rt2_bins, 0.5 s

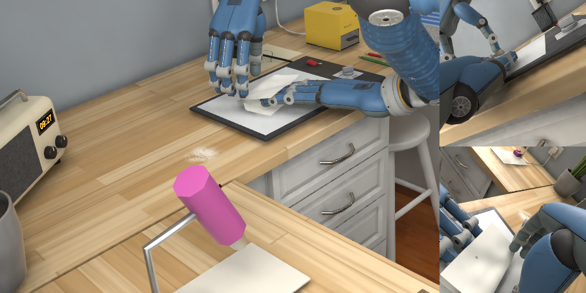R 723 -310 827, 2 -3 -100, 30 95 -2, 91, tips 26 17 198, 37 134 200, 7 134 199, -22 134 194. L 546 -241 686, 40 -20 -89, -78 44 -45, 45, tips 93 -165 119, 47 -228 155, 8 -244 164, -31 -231 155. Camera 619 1021 1368, 13 -87 -47, -99 -8 -11

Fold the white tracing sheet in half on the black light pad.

0 131 126 120 128 128 128 104 128 128 128 128 128 128 128 128 128 128 128 128 128 128 128 128 128 128 204 128 128 128 129 126 126 129 128 127 128 128 128
